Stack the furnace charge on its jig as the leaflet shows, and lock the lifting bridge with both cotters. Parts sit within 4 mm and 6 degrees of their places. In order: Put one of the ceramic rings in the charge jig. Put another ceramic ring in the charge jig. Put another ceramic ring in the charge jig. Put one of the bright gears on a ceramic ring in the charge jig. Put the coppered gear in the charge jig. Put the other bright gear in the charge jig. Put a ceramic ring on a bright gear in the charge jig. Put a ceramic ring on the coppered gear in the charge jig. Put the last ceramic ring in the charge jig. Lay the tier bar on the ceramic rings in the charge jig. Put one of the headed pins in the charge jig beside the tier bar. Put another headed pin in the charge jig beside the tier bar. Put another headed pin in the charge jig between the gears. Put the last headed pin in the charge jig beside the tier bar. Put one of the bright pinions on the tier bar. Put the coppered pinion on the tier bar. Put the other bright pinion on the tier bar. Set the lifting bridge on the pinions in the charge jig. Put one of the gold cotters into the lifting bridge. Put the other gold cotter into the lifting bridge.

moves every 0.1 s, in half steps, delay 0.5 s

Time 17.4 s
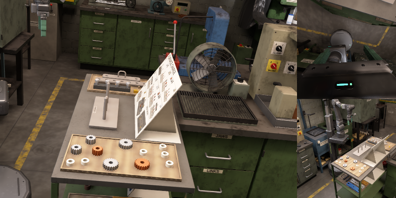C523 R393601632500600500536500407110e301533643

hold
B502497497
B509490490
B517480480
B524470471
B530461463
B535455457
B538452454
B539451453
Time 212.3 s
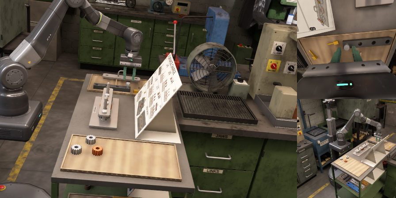C523 R494661675500600499400500495035e421556641

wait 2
R497496497
hold
R499498497
hold
R499502497
R498504499
R499510502
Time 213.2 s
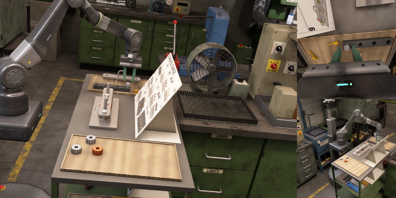C523 R494662675500600499400500495035e421555641

R499518504
R497522501
R498518499
R498512499
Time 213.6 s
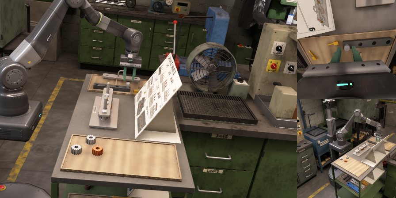C523 R494662675500600499400500495035e422556641

R496508499
R497504497
R499502497
hold
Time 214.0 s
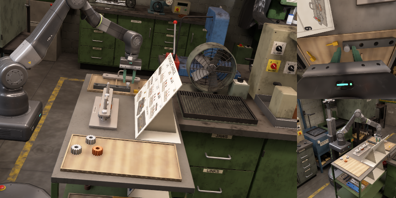C523 R494666676500600499400500495035e423558643

hold
R499498497500500500477
hold
hold
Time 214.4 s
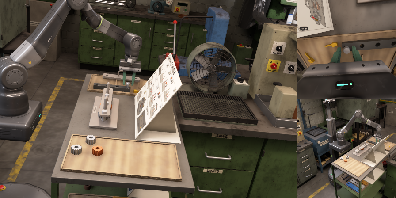C523 R494668676500600499400500495035e424558643

R496498499
hold
hold
hold
R499492497
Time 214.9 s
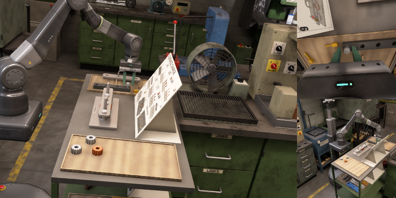C523 R494668676500600499400500495022e424558643

R499486497
R499478497
R498470499
R497458497
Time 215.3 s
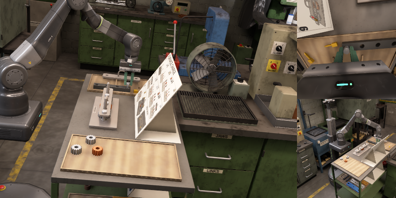C523 R494668676500600499400500495021e424558643

R496452492
R491452479
R482458468
R470464455
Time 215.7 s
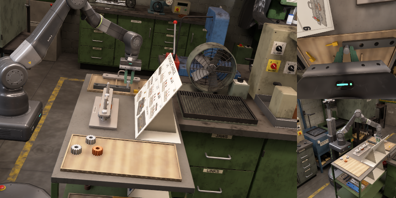C523 R494664676500600499400500495021e422557642

R461470443
R456476428
R455480421
R453482419
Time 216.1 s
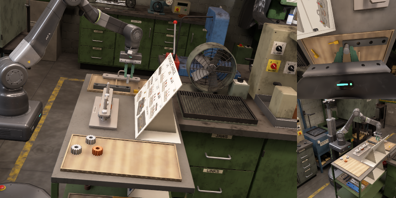C523 R492655672500600500400500495021e418552638

R453482421
R455484430
R462490441
R472500455
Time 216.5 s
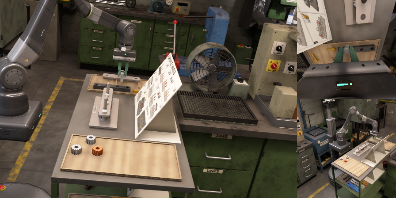C523 R483649658500600500400500495021e408544628

R481508470
R489512483
R495512492
R499510497
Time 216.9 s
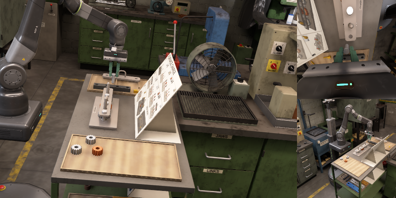C523 R474647642500600500400500495021e399538619

R500508500
hold
hold
hold
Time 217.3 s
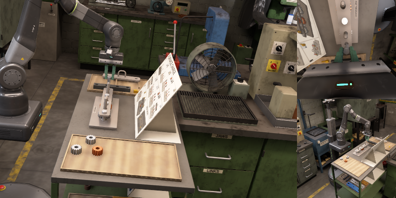C523 R471649638500600499400500495021e398538617

hold
R498500499
R498502499
R497504501
R497506501
R498508499
R500508500
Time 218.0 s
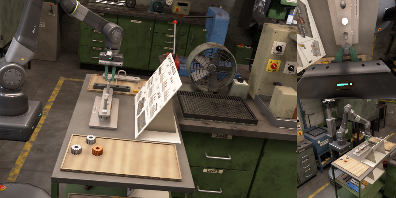C523 R471650638500600499400500495021e399538618

R499508502
R499508502
R499510502
R498512499
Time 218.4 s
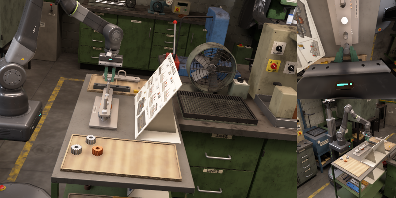C523 R471652638500600499400500495021e399538618

R498514499
R499516497
R499518497
R496518499
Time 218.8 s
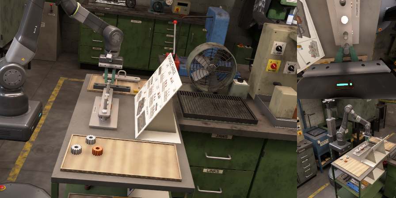C523 R472654639500600499400500495021e401539619

R496518499
R498516499
R500514500
R498508499
